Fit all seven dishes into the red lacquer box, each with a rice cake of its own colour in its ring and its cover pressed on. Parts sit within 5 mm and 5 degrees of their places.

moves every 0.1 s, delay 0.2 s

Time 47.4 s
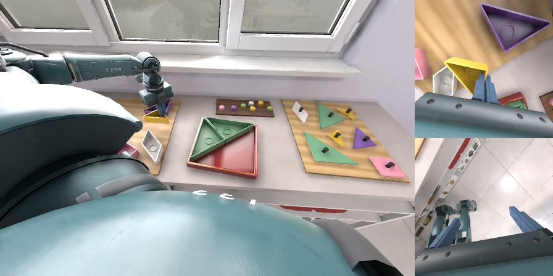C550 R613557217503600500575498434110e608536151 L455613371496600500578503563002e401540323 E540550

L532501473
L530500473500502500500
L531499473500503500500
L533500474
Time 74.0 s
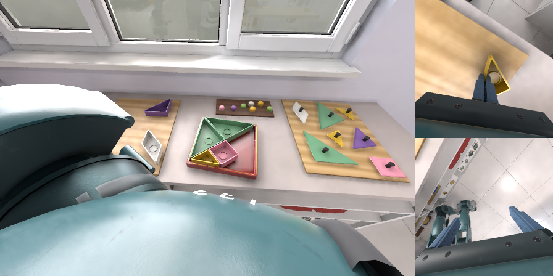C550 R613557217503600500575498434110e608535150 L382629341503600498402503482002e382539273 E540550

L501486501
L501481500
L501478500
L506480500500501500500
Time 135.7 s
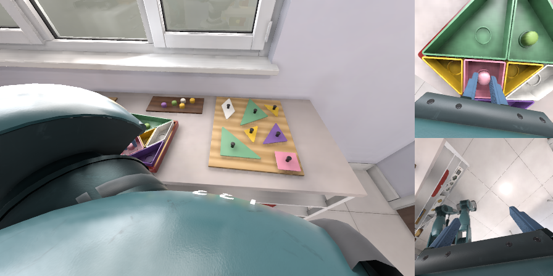C550 R613557217503600500575498434110e608535150 L423626340489598516592504540026e383530285 E540550

hold
L501500500
L501501500e499504498
L501502499
L500503499
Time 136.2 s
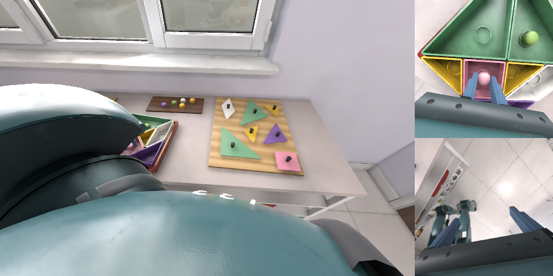C550 R613557217503600500575498434110e608536151 L423626340489598516592504540026e383531285 E540550

L500504499
L500506500
L500505501
L500505501
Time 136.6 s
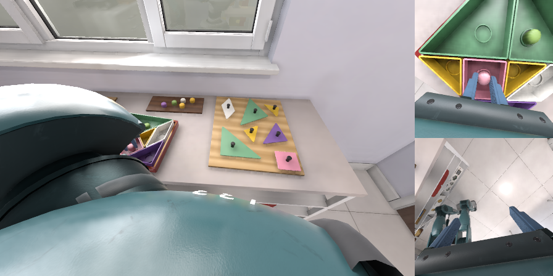C550 R613557217503600500575498434110e609536151 L423627340489598516592504540026e383531286 E540550

hold
L500502500
hold
hold
hold
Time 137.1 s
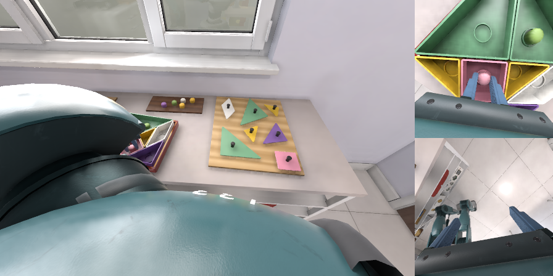C550 R613557217503600500575498434110e609536151 L423629340489598516592504540026e383531287 E540550

L499502500500500499509
hold
hold
L501500500
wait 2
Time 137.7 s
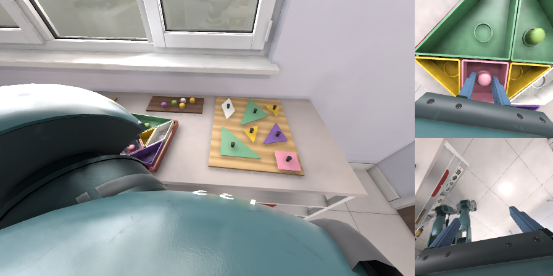C550 R613557217503600500575498434110e609536151 L423629340489598516592503539035e384531287 E540550

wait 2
L500498500
L500495500
L499491500
L499488500
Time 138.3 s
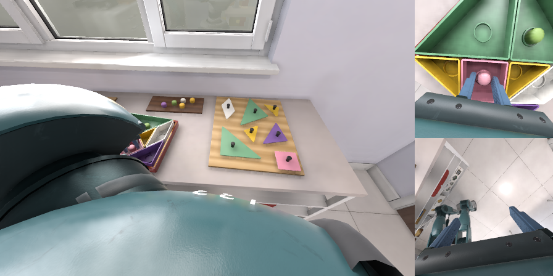C550 R613557217503600500575498434110e609536151 L423628340490598516592503540035e383531286 E540550

L500484502
L502483506
L504485513499501500500e500503504
L506488521498502500504e502507514
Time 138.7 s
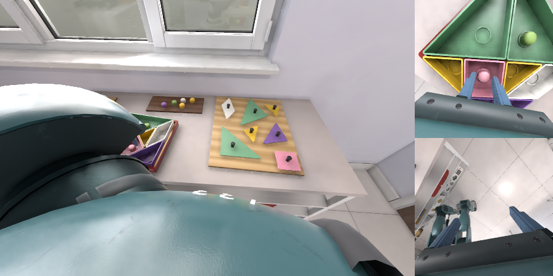C550 R613557217503600500575498434110e609536151 L423622340490598517592503540035e383529284 E540550

Re500499499 L508493529497503499500
L509496535497503499500
L510498539498503499500
L512500541498503499500
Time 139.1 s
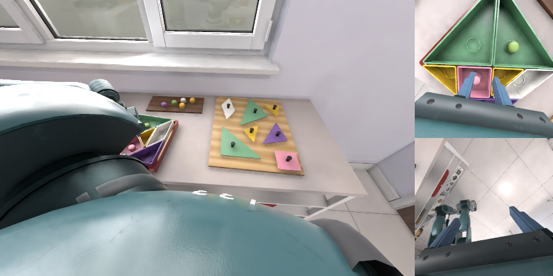C550 R613557217503600500575498434110e608535150 L426618351491599513593504536039e385532294 E540550

L512499541497503499500
L511499541497504499500
L510498541498504499500
L509498542498503499504
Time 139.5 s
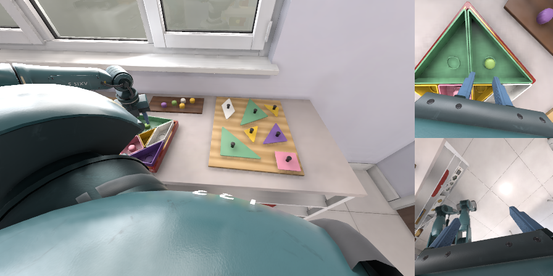C550 R613557217503600500575498434110e608535150 L431618368493599509595504532039e392536310 E540550

L510498543498503499500
L511498543497503500500
L510498542498503500500
L509500541498503499500
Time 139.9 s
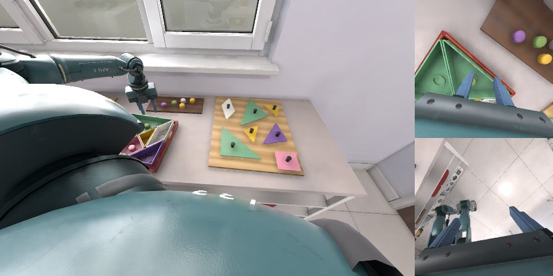C550 R613557217503600500575498434110e608535150 L435617387495600506596503527043e403541324 E540550

L507503536498503500500e534506527
Re500500500 L506506531499502500500e534505524
L505508526500502500503
L505511520
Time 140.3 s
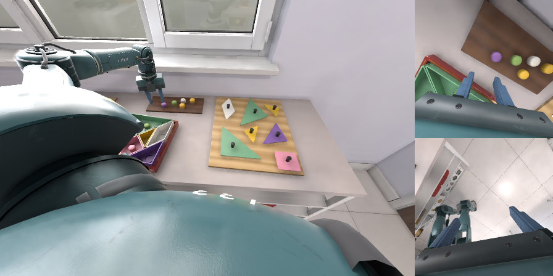C550 R613558217503600500575498434110e608535150 L439617402496600502597503522043e414544334 E540550

L503512513500500500497
L502511508
L500507505
L501504503
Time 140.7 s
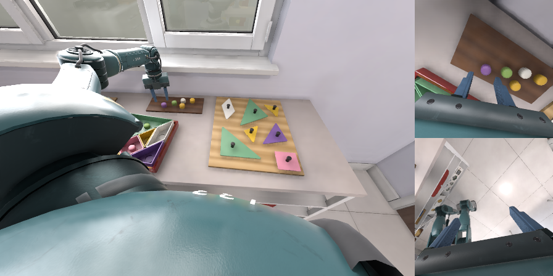C550 R613557217503600500575498434110e608536150 L441622412497600501598503521043e427547342 E540550

hold
L500501501
hold
L500501500500500500503
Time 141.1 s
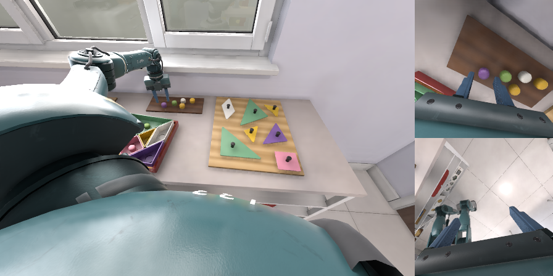C550 R613557217503600500575498434110e608536150 L442624413497600501598503521043e429548342 E540550

hold
L500500500500500500497
hold
hold
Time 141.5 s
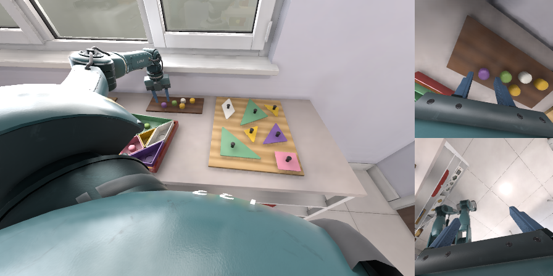C550 R613557217503600500575498434110e608536150 L441624413497600501598503521046e429548342 E540550

hold
L500501500
L500503500500500500497
L500507499500500500507
L500510499
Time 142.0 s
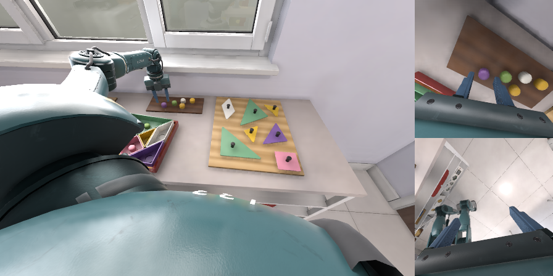C550 R613557217503600500575498434110e608536150 L441624413497600501598503521041e429549342 E540550

L500510499
L500509500
L500507500
L501505500500500500503
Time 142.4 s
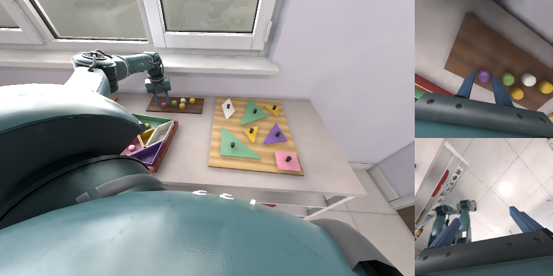C550 R613557217503600500575498434110e608536150 L441628412497600501598503521041e430550343 E540550

hold
L500501500500500500497
hold
hold
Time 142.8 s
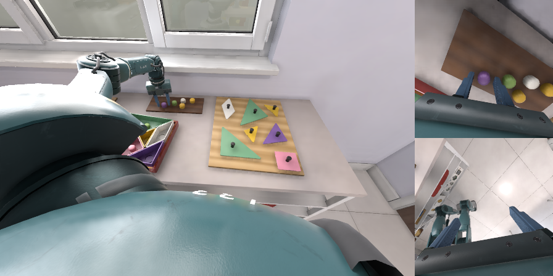C550 R613557217503600500575498434110e608536150 L442630412497600501598503521044e431551343 E540550

hold
hold
hold
hold
hold
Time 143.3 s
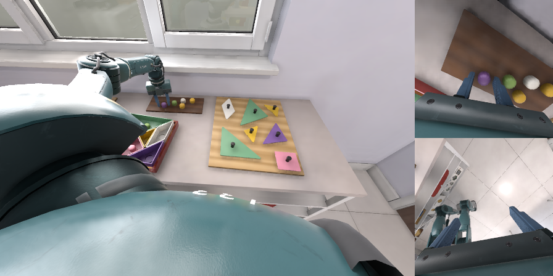C550 R613557217503600500575498434110e608536150 L442630412497600501598503521041e431551343 E540550

L500499500500500500497
hold
L500500500500500500497
hold
L500500500500500500497
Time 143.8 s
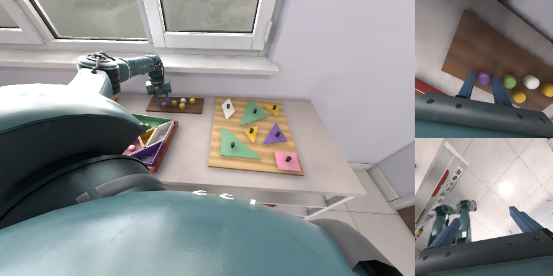C550 R613557217503600500575498434110e608536150 L442630412497600501598503521035e431551343 E540550

hold
L500500500500500500497
hold
L500500500500500500497
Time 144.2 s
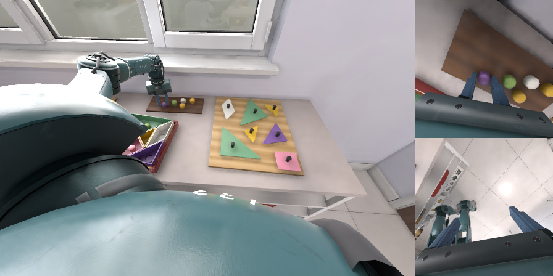C550 R613557217503600500575498434110e608536150 L442630412497600501598503521032e431551343 E540550

hold
hold
L500500500500500500497
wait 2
L500498500
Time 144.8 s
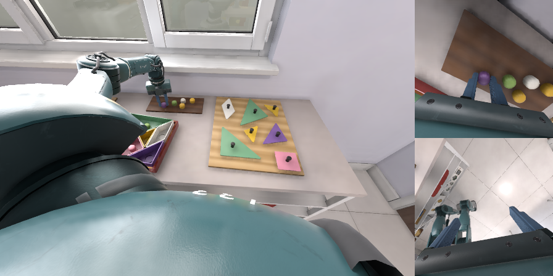C550 R613557217503600500575498434110e608536150 L442630412497600501598503521027e431551343 E540550

L500495500
L499490500
L499486500
L499482499
L500480497
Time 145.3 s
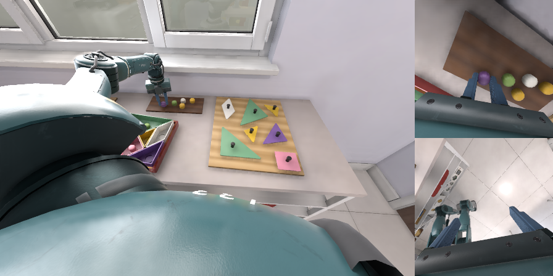C550 R613557217503600500575498434110e608536150 L441627412497600501598503521027e429549342 E540550

L500481494500499500500
L500485488
L501490481500498500500
L502494474500497500500
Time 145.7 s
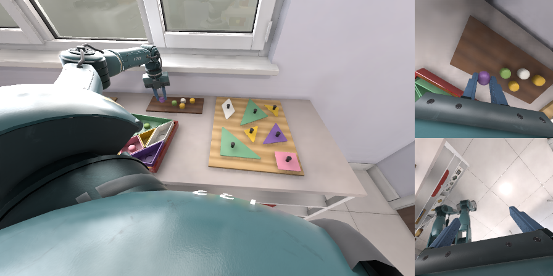C550 R613557217503600500575498434110e608536150 L441619411496600501598503521027e425546341 E540550

L502496467500496500500
L501497463499495500500
L501498461499495500500
L501499461500496500500
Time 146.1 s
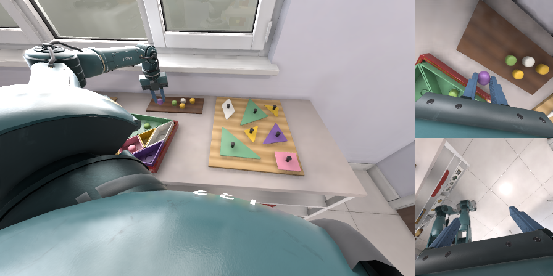C550 R613557217503600500575498434110e608536150 L442616400496600502597503526027e413543334 E540550

L500500461500496500500
L499501461499495499500
L499502462499495499500
L500502463499495500500
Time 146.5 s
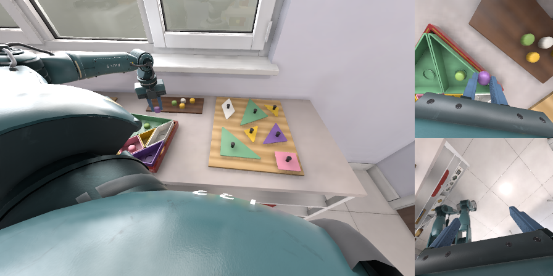C550 R613557217503600500575498434110e608536150 L442616381496600502594504533027e399540321 E540550

L500501463499496500500e485498479
Re500500500 L500500463499496500500e485498477
L499500463500495500500
L499500464500495500500
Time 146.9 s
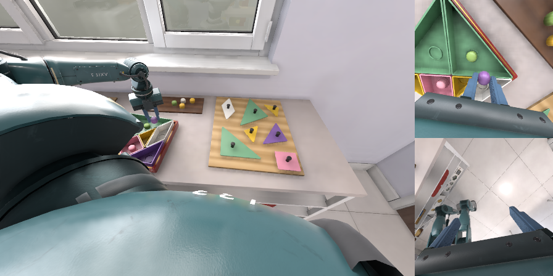C550 R613557217503600500575498434110e609536151 L442616366496600501592503539027e394538314 E540550

L500500462499495500500
L501499462499496500500
L500499461499496500500
L499500464500496500500e491496476
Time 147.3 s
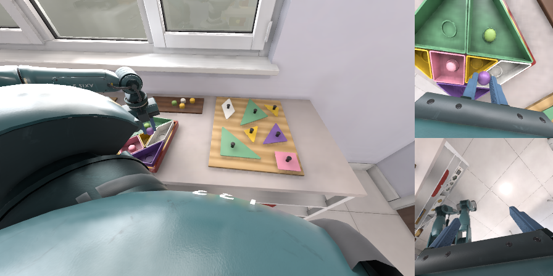C550 R613557217503600500575498434110e608536150 L442616350496600501589504546027e389536304 E540550

L500502469500496499500e493498478
Re500501500 L501504475500497499500
L500506482499498500500
L500508490
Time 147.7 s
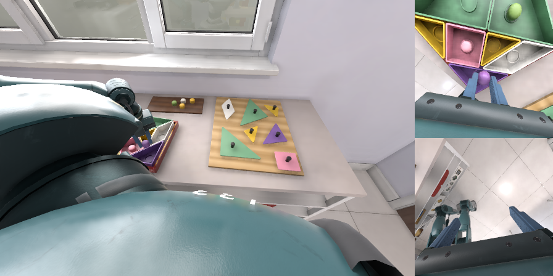C550 R613557217503600500575498434110e609536151 L442616333496600500586503552027e385533292 E540550

L500510496
L500510498
L500509499
L500507499
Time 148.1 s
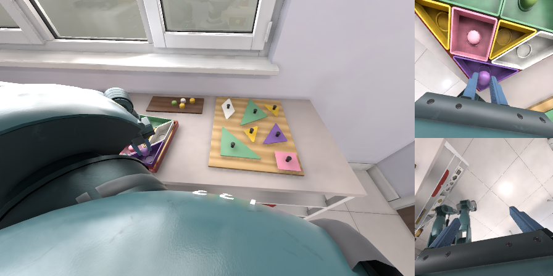C550 R613557217503600500575498434110e608535150 L442620329496600500585503553027e385532293 E540550

L500505500
hold
L501501500
L501500499
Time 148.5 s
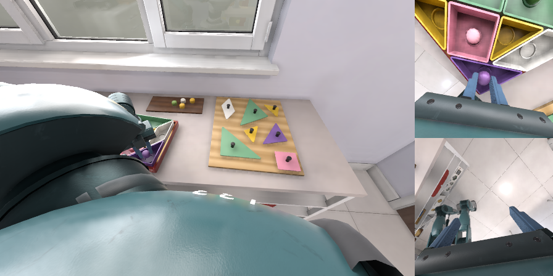C550 R613557217503600500575498434110e608535150 L442623329496600500585503553027e385532294 E540550

hold
hold
hold
L500501500
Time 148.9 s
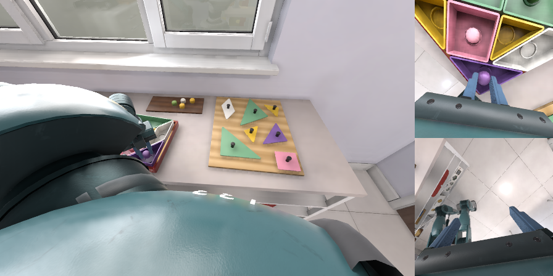C550 R613557217503600500575498434110e608535150 L442623329496600500585503553027e385532294 E540550

L501502500e500504500
Re500500500 L501504500
L501505500
L501505500
L501506500
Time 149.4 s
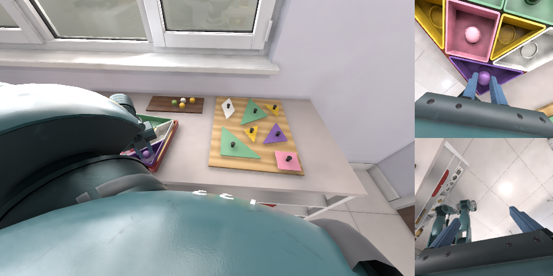C550 R613557217503600500575498434110e608535150 L443624329496600500585503553027e386533295 E540550

L501506499
L500505499
L499505500
L499505500
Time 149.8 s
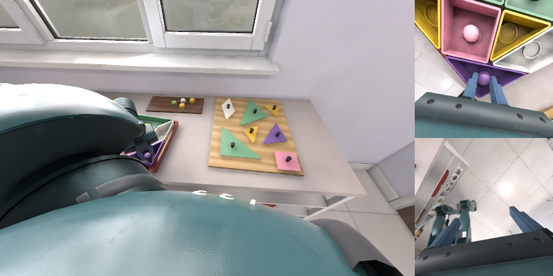C550 R613557217503600500575498434110e608535150 L443626328496600500585503552027e386533297 E540550

L500504500
hold
L501501501
hold
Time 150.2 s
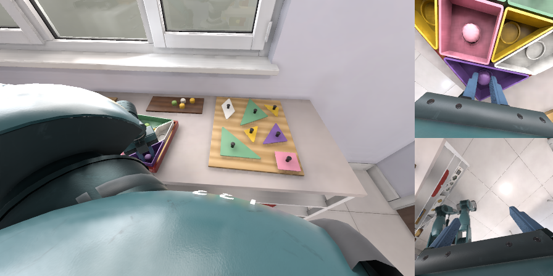C550 R613557217503600500575498434110e608535150 L443629328496600500585503553027e386533298 E540550

hold
L500501500500500500507
hold
hold
hold
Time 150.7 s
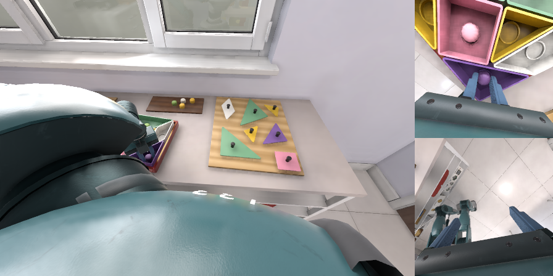C550 R613557217503600500575498434110e608535150 L443629328496600500585503553032e387534298 E540550

hold
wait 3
L500497500
L500494500e498502495
Re500500500 L500491500e497502493
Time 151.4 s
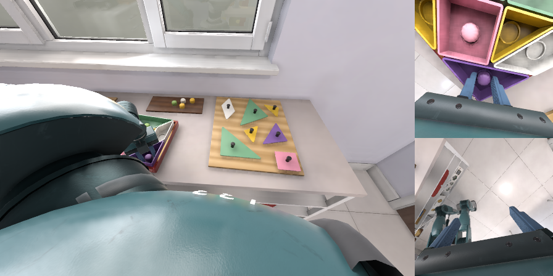C550 R613557217503600500575498434110e608535150 L443628328496600500585503553034e386533298 E540550

L500488501
L501485505
L503483512501501501500
L503486520501503501500
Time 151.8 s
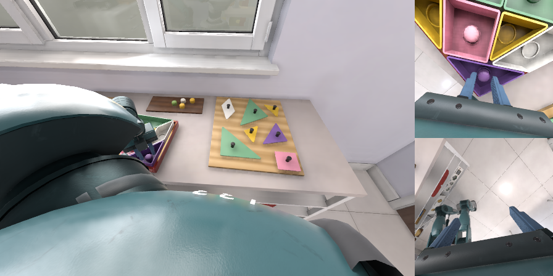C550 R613557217503600500575498434110e608536150 L443623329496600500585503553034e385534295 E540550

L504490528502505501504
L504495538502506501500
L504498545502507501500
L505500547503507501500
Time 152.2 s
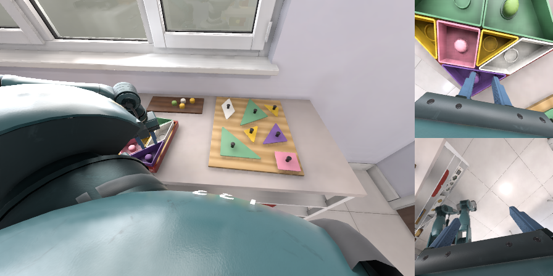C550 R613557217503600500575498434110e608536150 L445619341495600502588503547038e388535302 E540550

L506500546503507501500
L507498547503507502500
L508497548503507502500
L508498547504508501500
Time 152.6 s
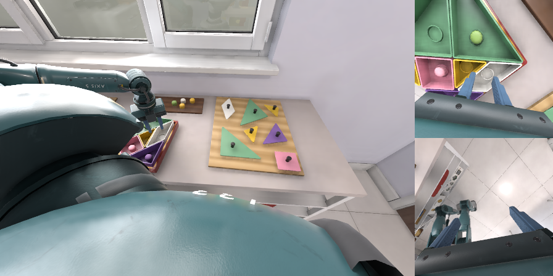C550 R613557217503600500575498434110e608535150 L447618362493600507593504537038e394538314 E540550

L507500545504508501504
L508500545503507501500
L508499546503507501500
L507499547504507501500
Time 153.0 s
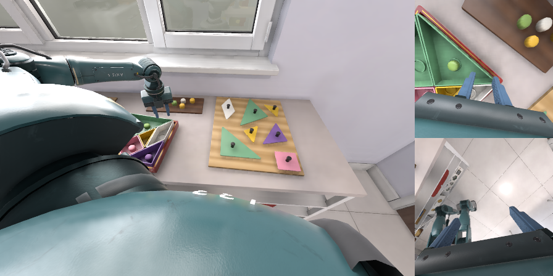C550 R613557217503600500575498434110e608535150 L451618383493599512596504526042e403541325 E540550

L506500548504507500500
L505503544503506500500e527503521
L504505539503505501500
L503508531502504501503
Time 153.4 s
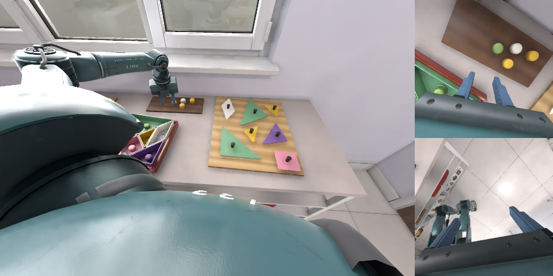C550 R613558217503600500575498434110e608535150 L453618403494599516599503517042e415544335 E540550

L503511524
L503511517501501500497
L502509512
L500507507
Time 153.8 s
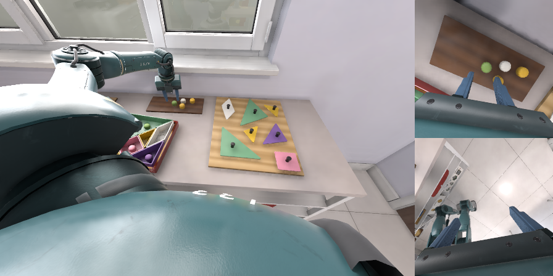C550 R613558217503600500575498434110e608535150 L455623414494598518599504513045e425546341 E540550

L500504503
L499501501
L499500501
hold
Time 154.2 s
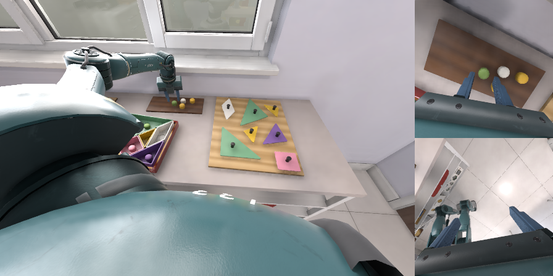C550 R613558217503600500575498434110e608535150 L455624416494598518599504513041e427547342 E540550

hold
hold
L500502500
L500503501
L499506501
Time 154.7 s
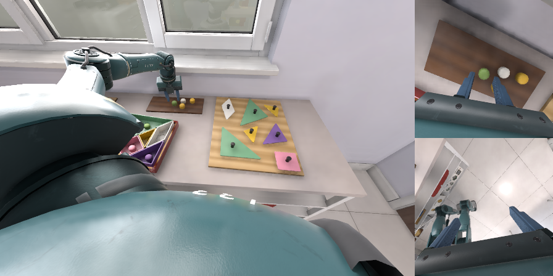C550 R613558217503600500575498434110e608535150 L455625416494598518599504513041e427548342 E540550

L499508501500500500503
L499510501
L499510502500500500497
L499508502
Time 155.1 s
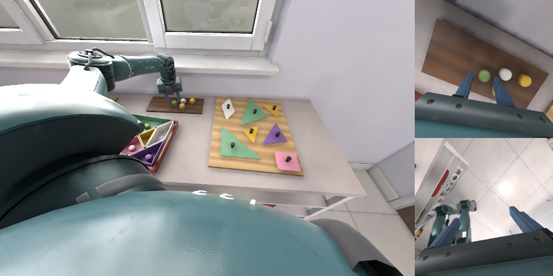C550 R613558217503600500575498434110e608535150 L454628417494598518599504513044e429549342 E540550

L500505500
L501502500
hold
hold
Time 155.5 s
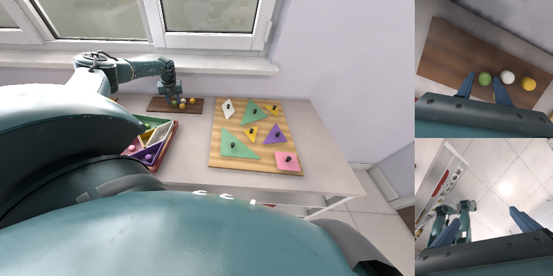C550 R613558217503600500575498434110e608535150 L454631417494598518599504513041e430550342 E540550

hold
L500500500500500500503
hold
L500500500500500500497
hold
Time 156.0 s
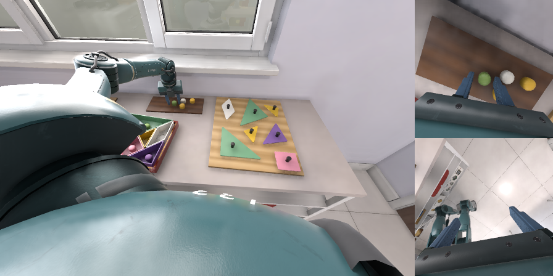C550 R613558217503600500575498434110e608535150 L454631417494598518599504513044e430550342 E540550

hold
L500500500500500500497
hold
L500500500500500500497
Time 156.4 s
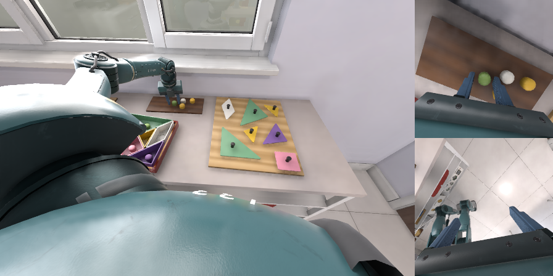C550 R613558217503600500575498434110e608535150 L454631417494598518599504513038e430550342 E540550

hold
L500500500500500500497
hold
L500500500500500500497
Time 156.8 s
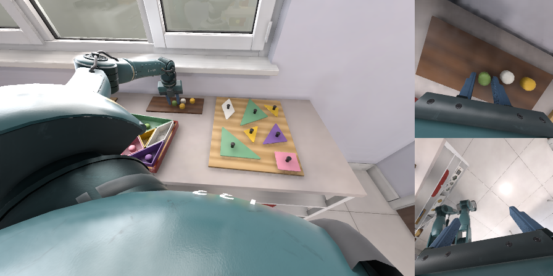C550 R613558217503600500575498434110e608535150 L454631417494598518599504513032e430550342 E540550

hold
L500500500500500500497
hold
L500500500500500500497
